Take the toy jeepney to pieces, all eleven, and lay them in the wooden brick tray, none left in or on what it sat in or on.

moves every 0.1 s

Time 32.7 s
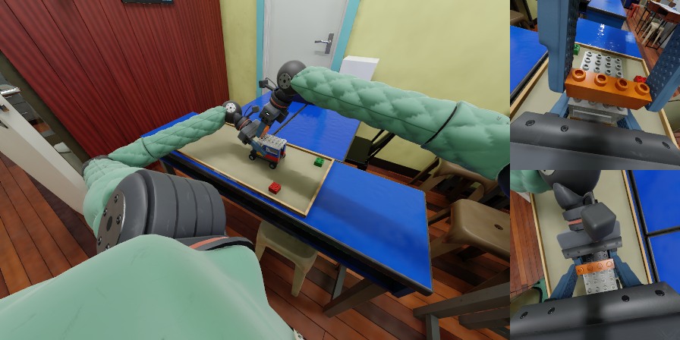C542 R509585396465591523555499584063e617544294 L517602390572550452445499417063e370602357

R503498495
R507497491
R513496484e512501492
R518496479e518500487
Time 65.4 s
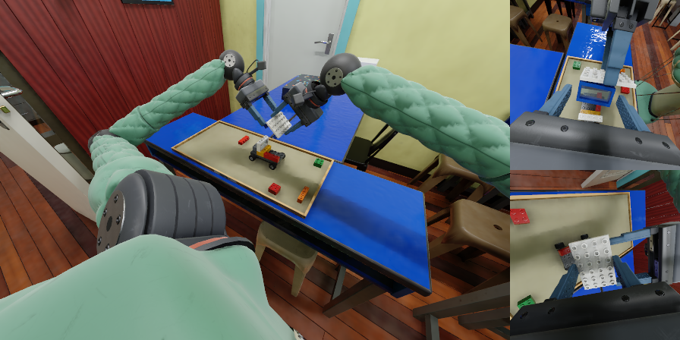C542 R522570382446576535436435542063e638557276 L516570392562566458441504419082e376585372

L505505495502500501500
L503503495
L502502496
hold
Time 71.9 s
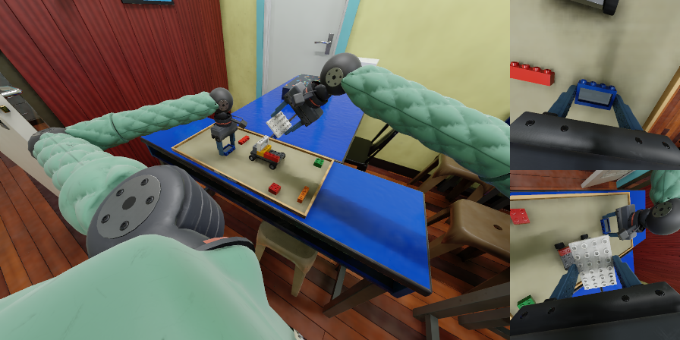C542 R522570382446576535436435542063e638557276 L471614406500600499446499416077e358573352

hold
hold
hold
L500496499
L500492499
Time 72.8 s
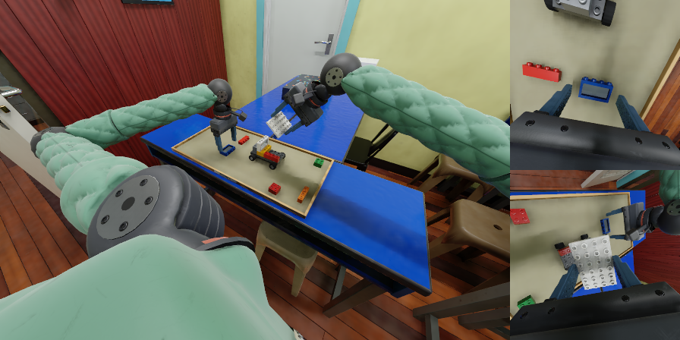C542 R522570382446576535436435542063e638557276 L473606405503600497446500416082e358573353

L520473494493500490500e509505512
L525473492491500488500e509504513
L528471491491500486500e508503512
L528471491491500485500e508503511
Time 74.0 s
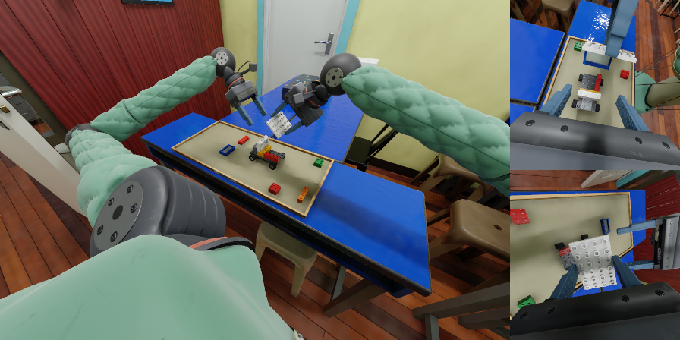C542 R522570382446576535436435542063e638557276 L506571396557572461445499416082e368577366

L522481491493500489500
L518489491495500493500
L515498490498500496500
L514504490
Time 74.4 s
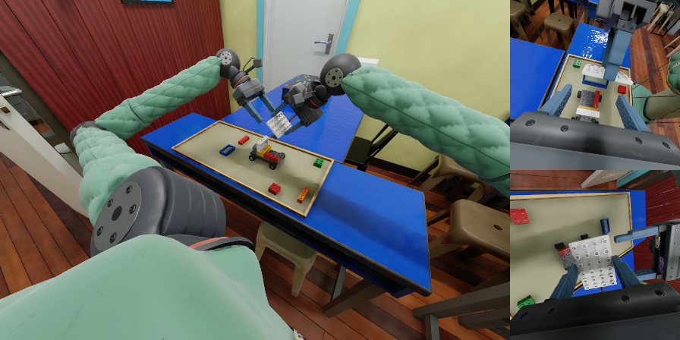C542 R522570382446576535436435542063e638557276 L514569393563564457445499417082e370576369

L512507490
L511507491e504499505
L511507491
L510505492
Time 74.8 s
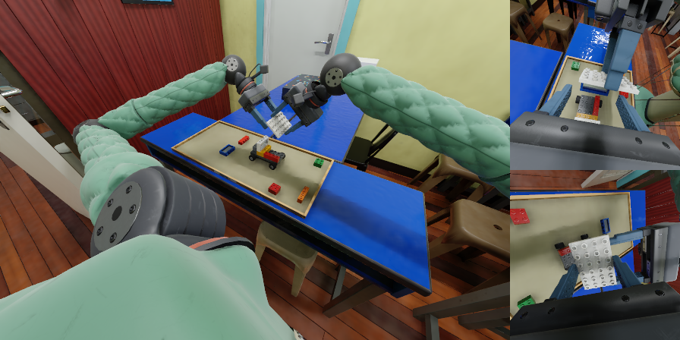C542 R522570382446576535436435542063e638557276 L519572390564564457445499417082e372575370

L507504493
L504502495
hold
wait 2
L501499498
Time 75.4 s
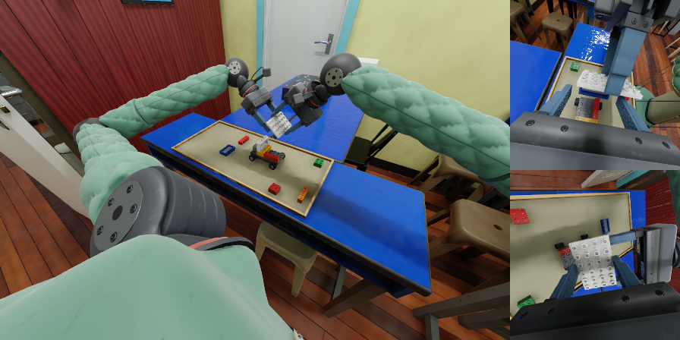C542 R522570382446576535436435542063e638557276 L520573388564564457445499417082e372574371

L502500497
L504502496
L505503495500499500500
L506504495
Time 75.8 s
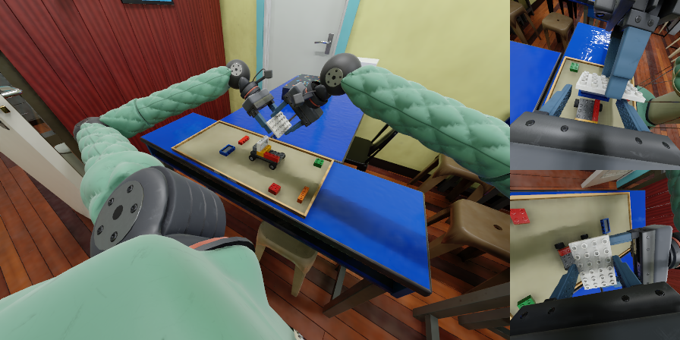C542 R522570382446576535436435542063e638557276 L521574388564564457445499417082e372574371

L505504495
L506504495499500500500
L506504494
L506504495
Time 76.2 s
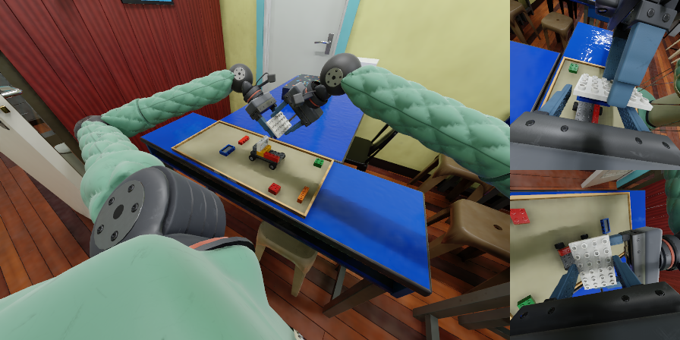C542 R522570382446576535436435542063e638557276 L524577386564564457445498416082e373573372

L505504495
L504502496
L502500497
L501499498
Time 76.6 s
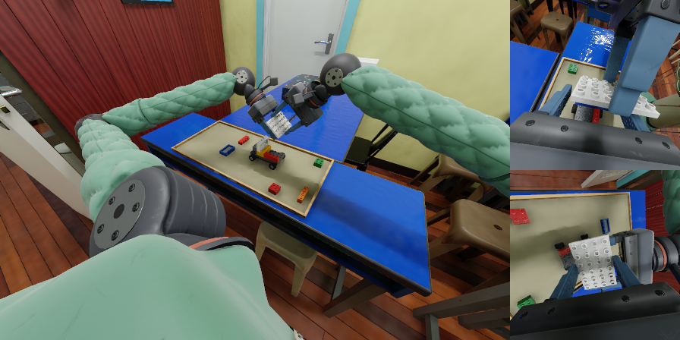C542 R522570382446576535436435542063e638557276 L526579385564564457446498416082e373572373

hold
hold
L500498498500500501493
hold
L500499499500500500500
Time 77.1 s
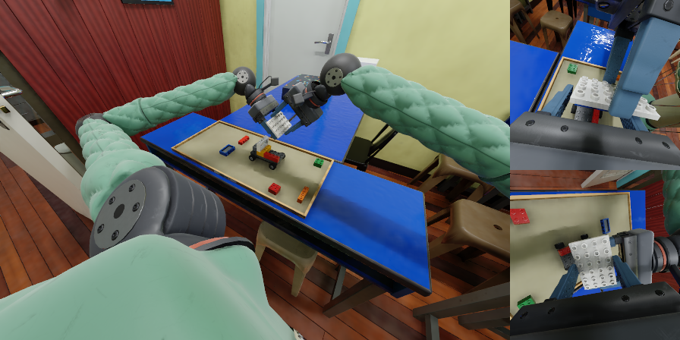C542 R522570382446576535436435542063e638557276 L526579385563564457446498416075e374571373

L499499499500500499493e500503500
L499498499500500500493e503503502
L500498498500500500493
L500498498500500500493
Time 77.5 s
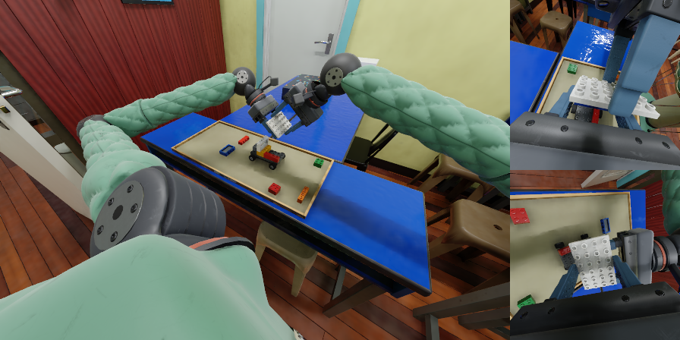C542 R522570382446576535436436542063e638557276 L526579384564564457446498416063e374573373

L500498499500499500493
L500498499
L500498499501500500493
hold
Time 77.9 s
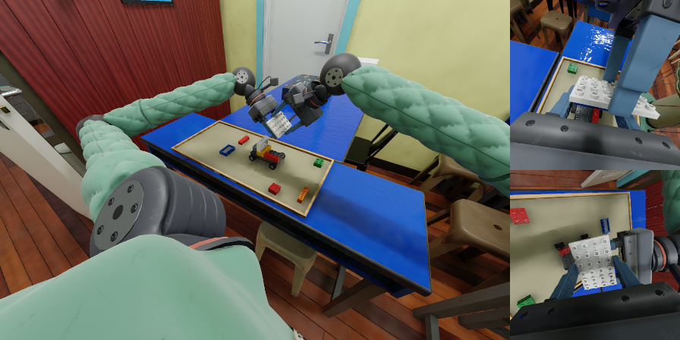C542 R522570382446576535436435542063e638557276 L526579385564564457446498416063e374573373

hold
L500499499
hold
R500498498500500500500 L499500500
L498501500
L498502500
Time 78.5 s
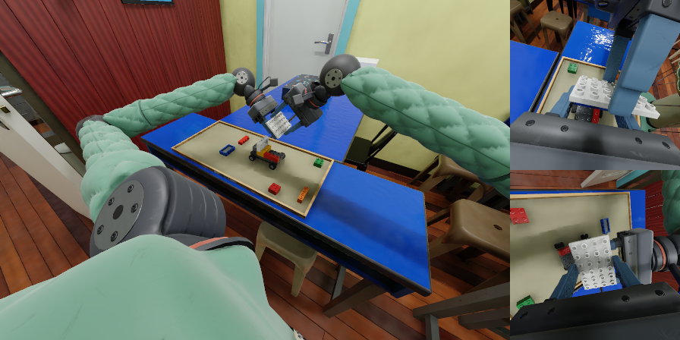C542 R522570382446576536436435541063e638557276 L526579385564564457446498416063e373573373

R500497498 L497502501
L497503501
L497503501
L497502501
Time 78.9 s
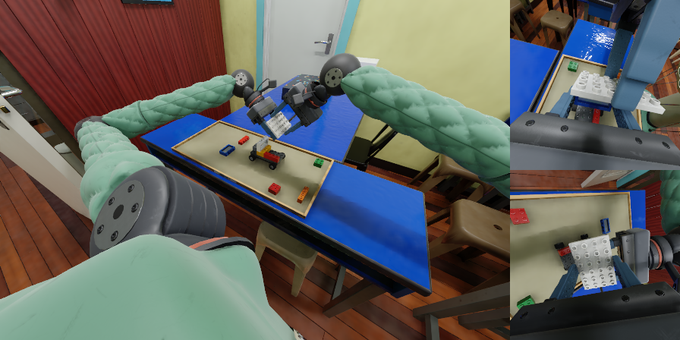C542 R522570382446576535436435542063e638557276 L525581385564564457446498416063e373573372

L497501500
L498501500
L498501500
hold
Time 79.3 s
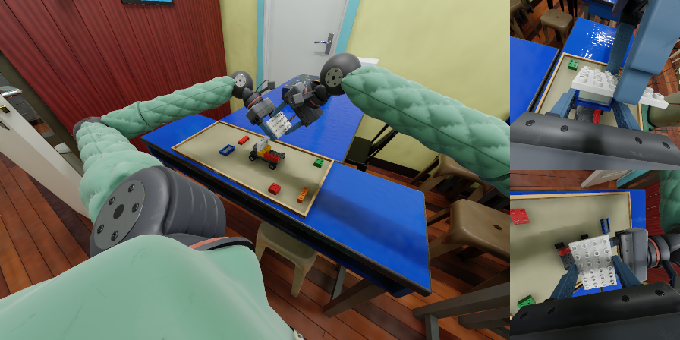C542 R522570382446576535436435542063e638557276 L524582386564564457446498416063e372574371

L499499499
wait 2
R501498497 L497498501
R503498496 L494496503
R506498495 L490494506
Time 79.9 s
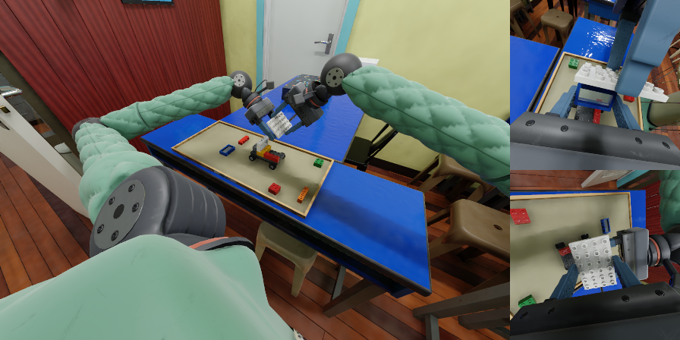C542 R523570382446576535436435542063e639557275 L523582387564564457446498416063e371574370

R509499493500501500500 L487492509
R510501493498503500500 L483491512e497507495
R509502493497506499500 L482491513501501500500
R509505495495510498500 L479493516503501503500
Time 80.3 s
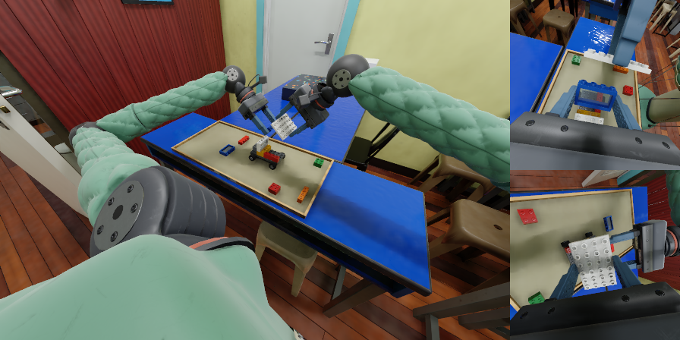C542 R526571380448577536438437546063e641557273 L516579392564564458446499416063e369577368

R509506496493514498500 L478496518504500506500
R509507497492516499500 L476500521506500510500e502496503
R509508497492516498500 L474503524509500512500e503495504
R509509497492516498500 L473504526510500514500e504491506
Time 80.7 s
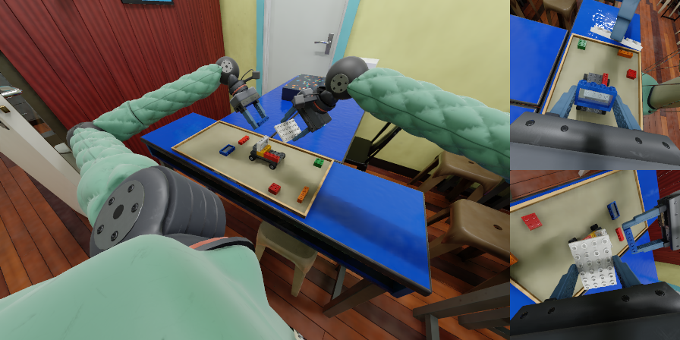C542 R530574379458583537448444565063e642551271 L506579401555575463445499416063e369576367

R508508497492515498500 L473504526510500515500e504489507
R508508497492516498500 L473504526510500516500e505489508
R507507497492516498500 L474505525510500515500e503490506
R508507496492516498500 L475509524510500514500e503492505
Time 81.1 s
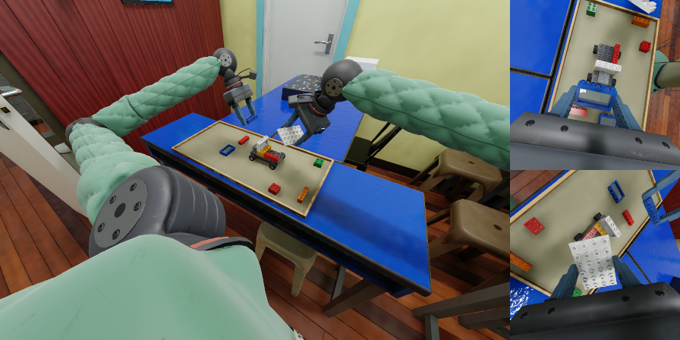C542 R534578378468588536464454581063e642546272 L495582412538589474446499416063e370572368

R509508496492516498500 L475513522509500513500e503494504
R509508496492516498500e494489505 L476518521508500512500e500495501
R508508496492516498500e493489506 L477521519507500511500e497496498
R508507496492516498500e493491507 L476524518507500510500e498496498
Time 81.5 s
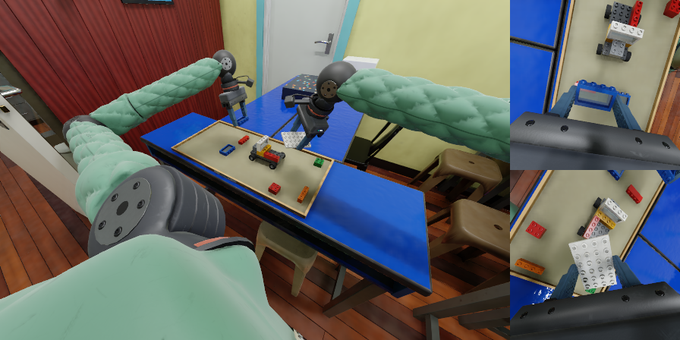C542 R538582377479593531483465592063e640540273 L485589422522596485446499416063e369571368

R507507496492515498500e492494507 L477524517507500510500e499496498
R507507495492516498500e492495508 L478523518507500510500e498496499
R508507495492516498500e492495508 L478523518507500510500e499496500
R508507495492516498500e492494507 L481521516506500509500
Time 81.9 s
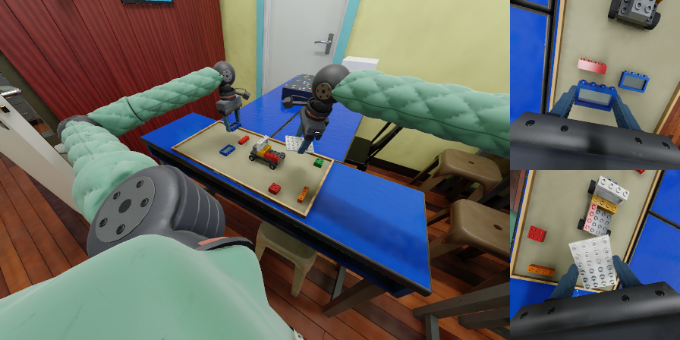C542 R540585376487596525502475597063e638537274 L477599429510599493446499416063e367570366

R508507495492516498500 L484519513505500508500
R508508495492516498500 L489515508504500505500
R508507495492516498500 L494511504503500502500
R507507495492516498500 L497509501
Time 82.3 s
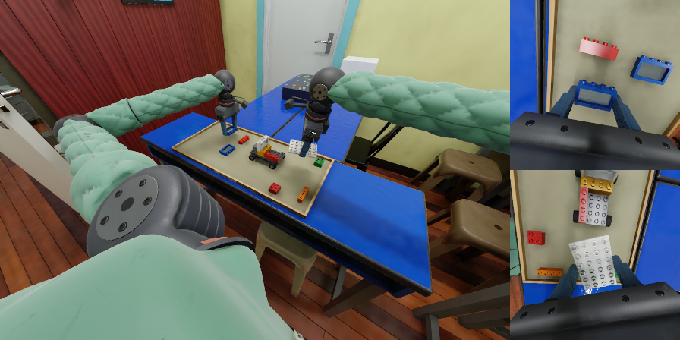C542 R544589374495599515526487596063e636534276 L471607434500600499446499416063e366569365

R507507495492516499500 L499508499
R507508495492516499500 L500507499
R507508495493515498500 L500507499
R505511496494512498500e492501508 L500506499
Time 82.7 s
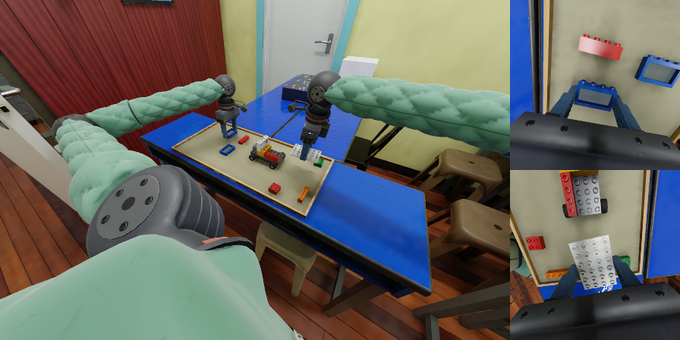C542 R547593372499600504547497588063e634534278 L471611434500600499446500416063e366569365

R504514497496508499500 L499505499
R502519497497505500500 L500504499
R501522498 L500502498
R500522499
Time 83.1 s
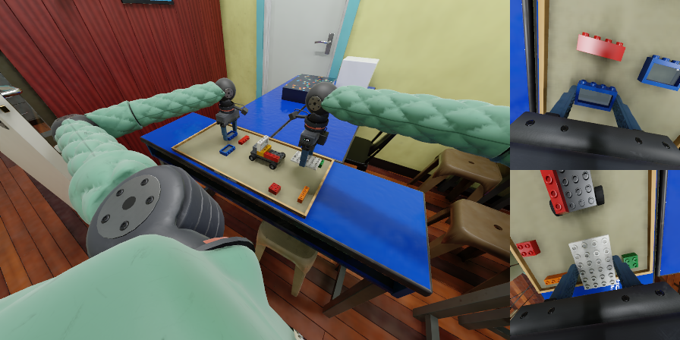C542 R548602372500600500555500584063e634537279 L471614434500600499446500416063e366568364

R499520499 L500499499
R498517499
R499513499 L500498499
R500510499
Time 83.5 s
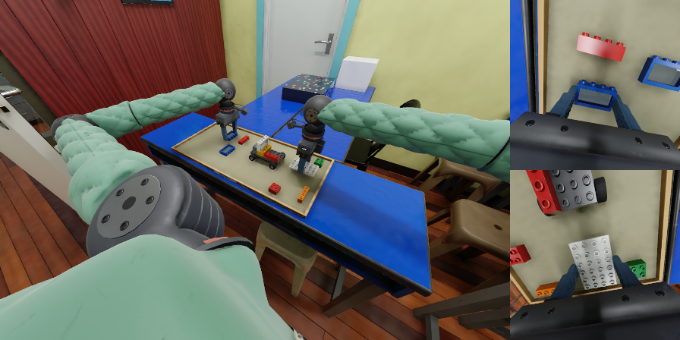C542 R548609372500600500554500584063e634541280 L471614434500600499446500416063e366568364

R500509498e497504503
R500507498e496503504
R500505499e497507504
R500504499e497508504 Le504500504
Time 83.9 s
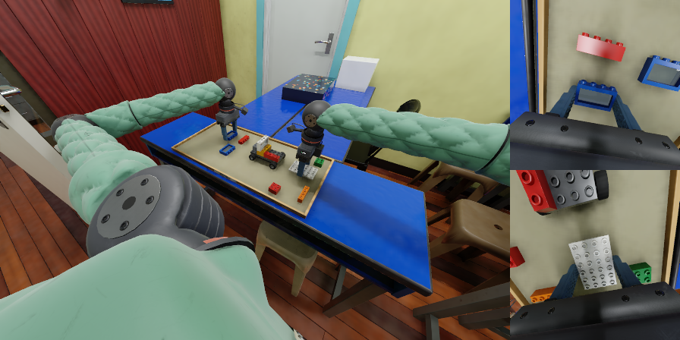C542 R548613372500600500554500584063e634543280 L471614434500600499446500416063e366568364

R500503499
hold
hold
hold
hold
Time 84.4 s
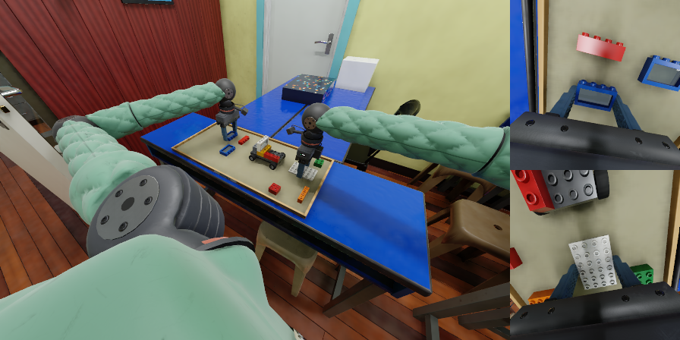C542 R548614372500600500554500584063e634543280 L471614434500600499446500416063e366569364

R500499499500500500515 L500498499500500501517
hold
hold
hold
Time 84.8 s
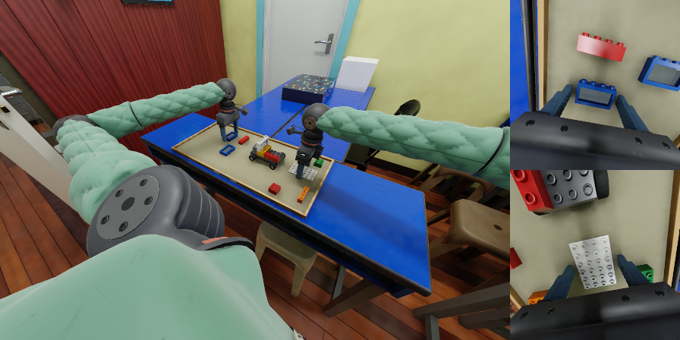C542 R548614372500600500554500584078e634543280 L471614434499600499446499416080e366569365

hold
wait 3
R499496498 L500495498
R499494498 L500492498
R500490499 L500486498
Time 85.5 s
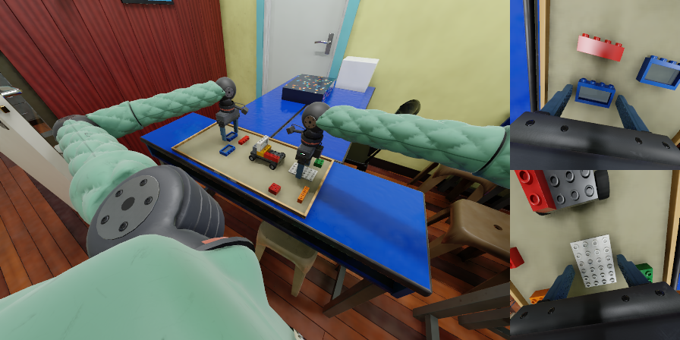C542 R548613372500600500554500584078e634543280 L471612434500600499446499416080e366569365

R500488499 L500482498500500499500
R499485499 L504481495498500497500
R497485499500500500460 L508483490496500494500
R493485501500500500460 L513487484494501491500e502507501
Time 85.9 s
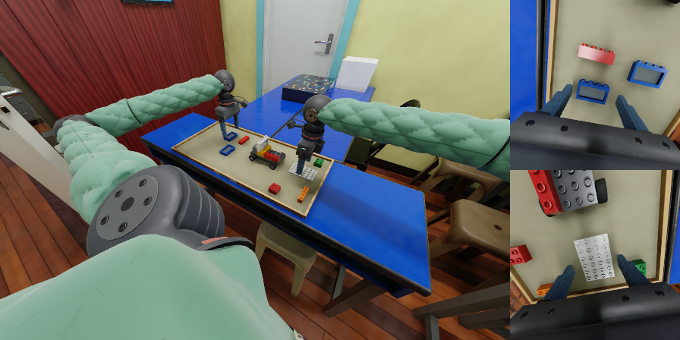C542 R547608372500600500554500584078e633541280 L473606431505600496446499416080e366569365

R489486502500500500460 L516490480492500488500
R486487503501500500463 L519492477491500486500
R485487504 L520492476491500485500
R483487504 L521491476490500485500e498509496
